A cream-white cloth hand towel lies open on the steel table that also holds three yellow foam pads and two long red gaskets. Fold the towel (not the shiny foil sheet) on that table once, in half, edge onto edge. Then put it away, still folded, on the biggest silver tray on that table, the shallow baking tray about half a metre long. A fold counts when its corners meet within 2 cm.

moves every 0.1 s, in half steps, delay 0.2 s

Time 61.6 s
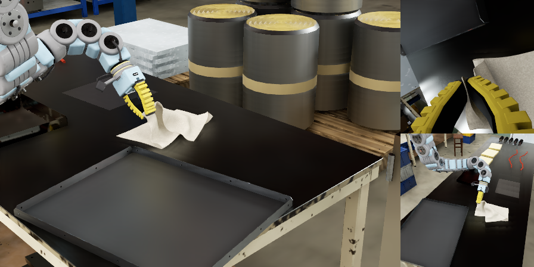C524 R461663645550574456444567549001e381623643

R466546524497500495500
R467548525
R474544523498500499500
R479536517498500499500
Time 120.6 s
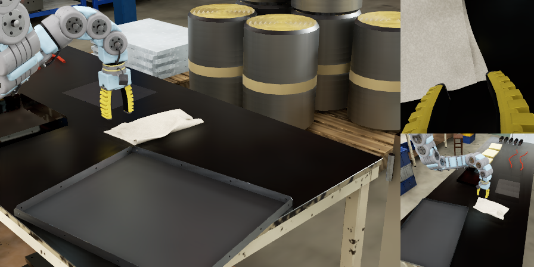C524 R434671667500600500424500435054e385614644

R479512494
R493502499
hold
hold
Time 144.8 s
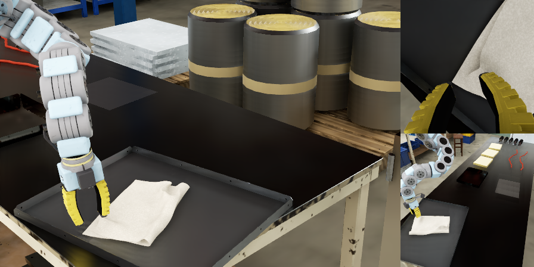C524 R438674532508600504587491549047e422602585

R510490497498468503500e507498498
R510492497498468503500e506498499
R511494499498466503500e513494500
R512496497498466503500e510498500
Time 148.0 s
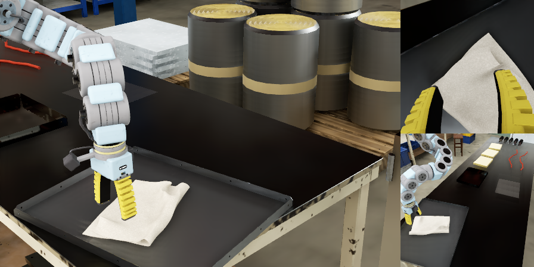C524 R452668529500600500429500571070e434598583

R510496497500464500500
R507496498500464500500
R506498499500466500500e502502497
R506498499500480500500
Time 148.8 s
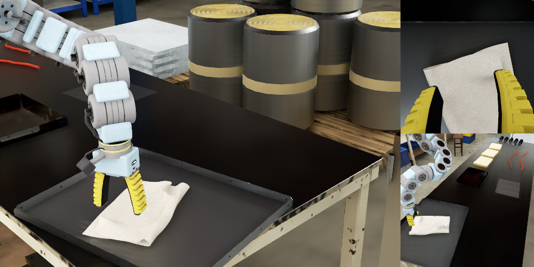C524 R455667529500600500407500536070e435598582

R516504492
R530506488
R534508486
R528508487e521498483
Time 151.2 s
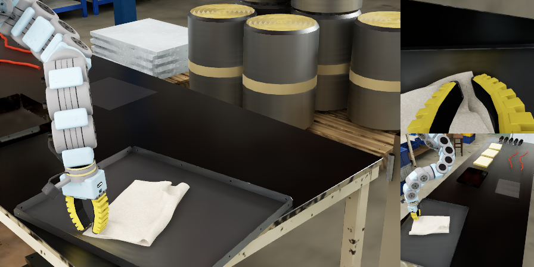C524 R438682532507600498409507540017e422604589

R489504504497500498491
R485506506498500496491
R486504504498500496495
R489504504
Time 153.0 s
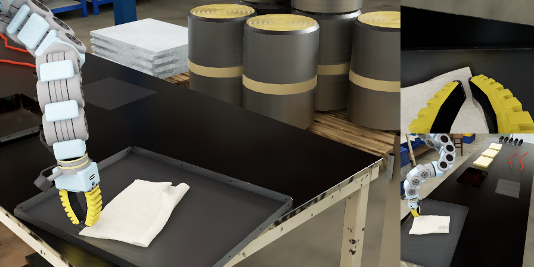C524 R435677534509600496409510539017e418602591

R513482513506496512525
hold
hold
hold
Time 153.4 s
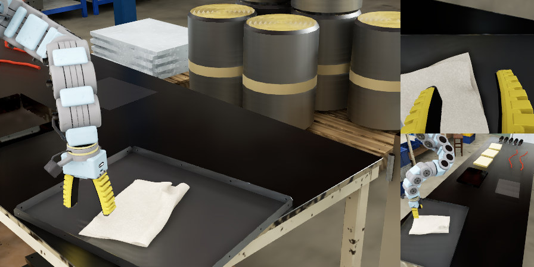C524 R437672537501600500407501537072e419601591

R511500521
R522498546
R530498562e482490539
R535500566e473494540
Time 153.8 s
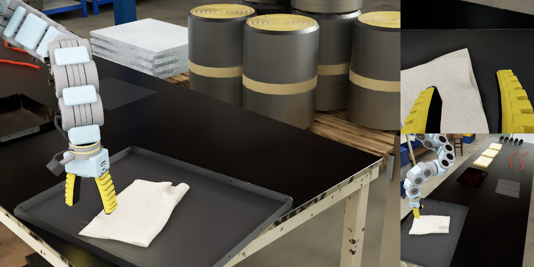C524 R438672540500600500407500537072e419600592

R537500575e471500536
R541498581e470504532
R541498581e476502530
R544498580e491494531
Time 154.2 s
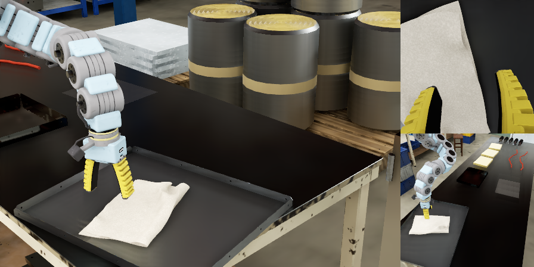C524 R446672556500600500407500537072e414598601

R540498578e492498527
R534500573e493500522
R528500561
R527498549e503498515
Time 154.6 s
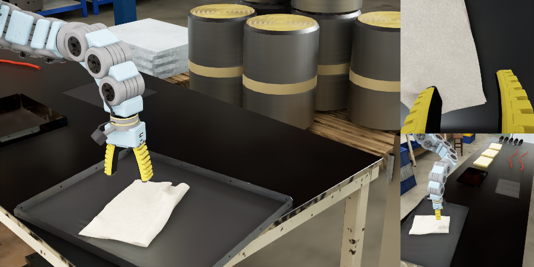C524 R455671573500600499407500537072e411598608

R515500527e499504504
R504500508
hold
hold
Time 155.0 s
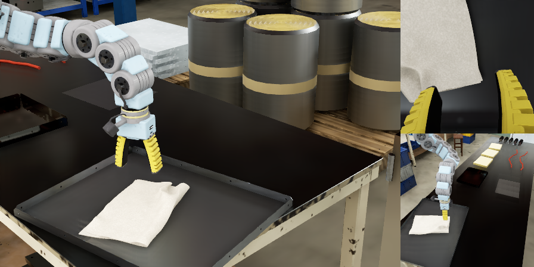C524 R459671582500600499407500537072e411598611

R500500520
R499500537e484502510
R498500544e478508508
R499502537e487504510
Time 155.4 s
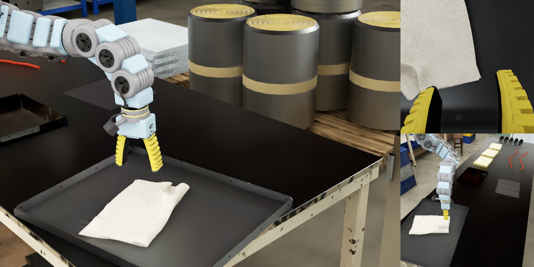C524 R459671585500600500407500537072e410598612

R500502526e495498509
Re496500502
hold
hold
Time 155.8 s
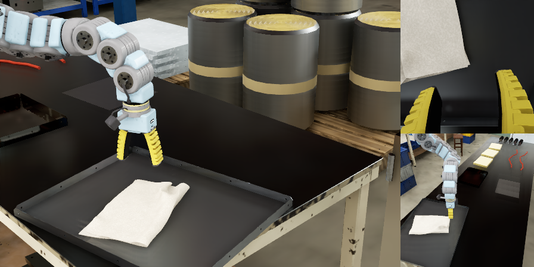C524 R459671592500600500407500537072e407598614

R495500483500516500474
R492500465500532500500
R491500460500538500500
R493498461500538500500
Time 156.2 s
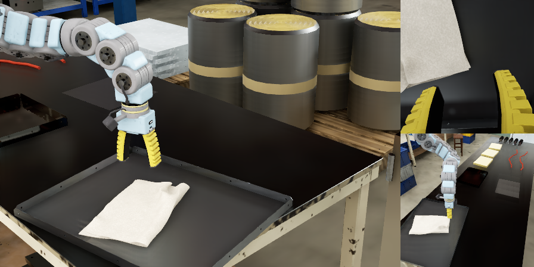C524 R458671589500600500411500545061e407598614

R491498460500538500500e505504484
R492498458500538500500e506510479
R493500461500536500500
R493500461500538500500
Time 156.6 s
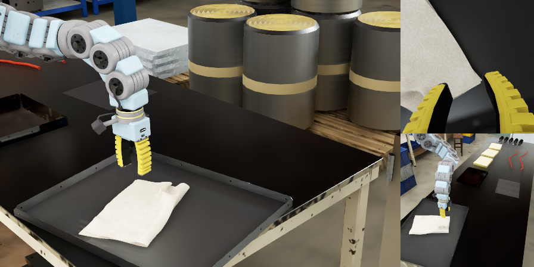C524 R456671580500600500427500569047e408598611

R490500461499538502500
R491500460499536502500
R491500460500536500500
R490498461500538500500
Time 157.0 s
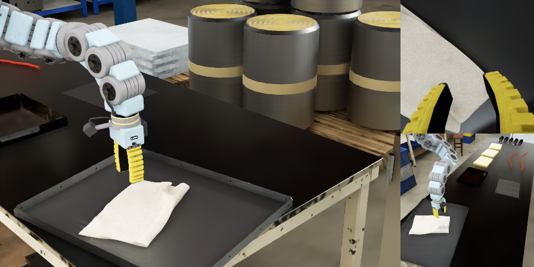C524 R455671572500600500447500585047e411598608

R490500461499538502500
R493500461499538502500e509508482
R493500461500538500500
R490500461500536500500
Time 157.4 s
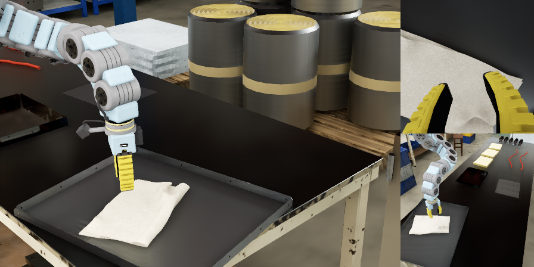C524 R453671562500600500477500597047e414598605

R491498463500536500500
R491498460499538502500
R491500460499538502500
R493500461500538500500
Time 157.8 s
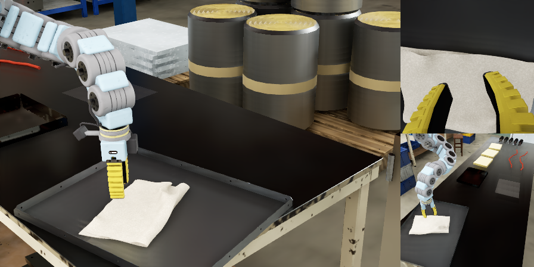C524 R451671554500600500506500600047e418599601

R490500461498536499500
R491498463498534499500e524490483
R495500478500522500500e520492488
hold
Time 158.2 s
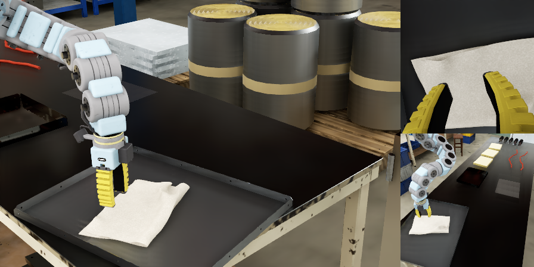C524 R449671546500600500531500595047e422598596

hold
hold
R493504487
R484508472
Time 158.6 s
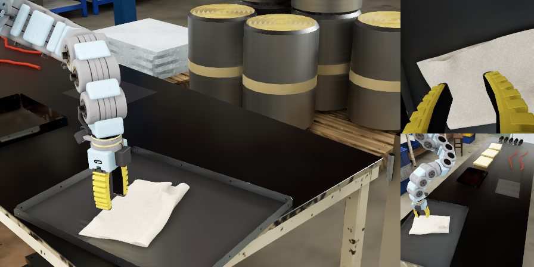C524 R449671543500600500540500592047e425597595

R482508465
R485506470
R492504484
hold
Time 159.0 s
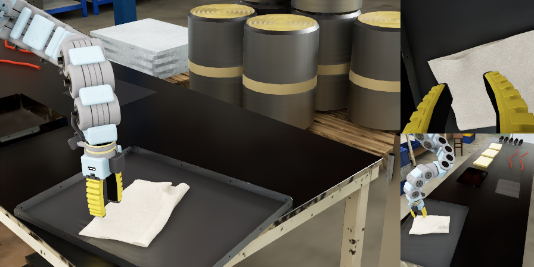C524 R446672538500600500540500592047e425600591

hold
R501500498
hold
R500492500e502490501
R500478500e502476501
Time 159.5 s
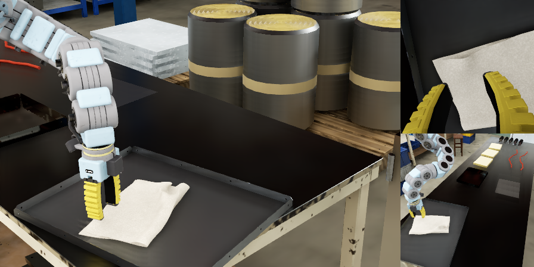C524 R445673536500600500540500592047e425601589

R500466500e500464500
R500454500e500458500
R500448500e500456500
R500454500e500458500
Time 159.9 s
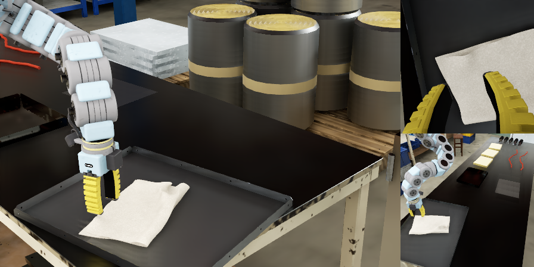C524 R445668536500600500540500592047e425596589

R499460502e500460500
R499460502e500460500
R500462500e500460500
R500462500e501460498
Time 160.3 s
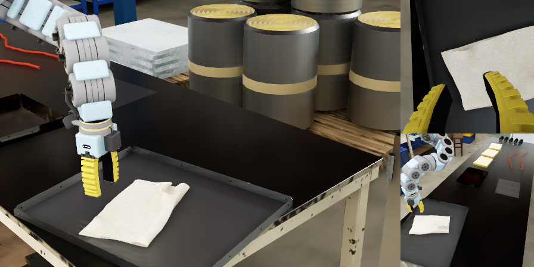C524 R445659536500600500540500592047e425587590

R500460500e500460500
R500460500e500462500
R500464500e500464500
R500472500e500466500
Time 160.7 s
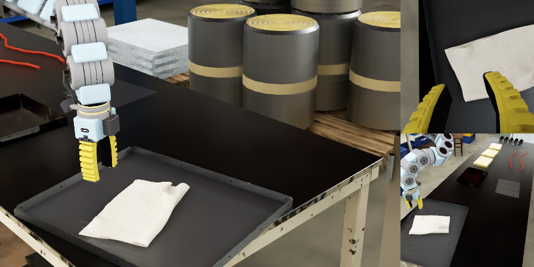C524 R445649536500600500540500592047e425578590

R500486500e501476498
hold
hold
hold
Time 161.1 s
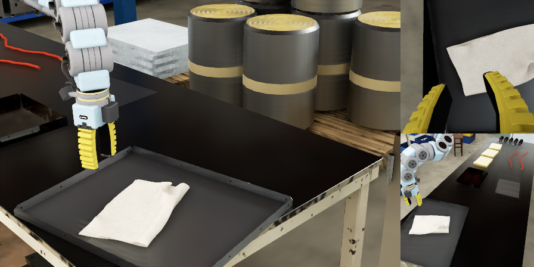C524 R445643536500600500540500592047e425571589

hold
hold
hold
hold
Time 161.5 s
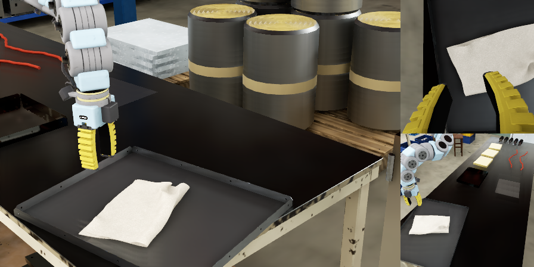C524 R445643536500600500540500592047e425571589

hold
hold
hold
hold
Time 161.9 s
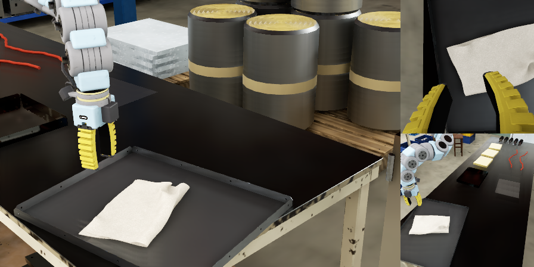C524 R445643536500600500540500592047e425571589

hold
hold
hold
hold
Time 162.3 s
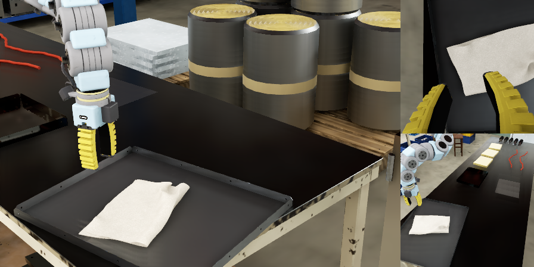C524 R445643536500600500540500592047e425571589

done
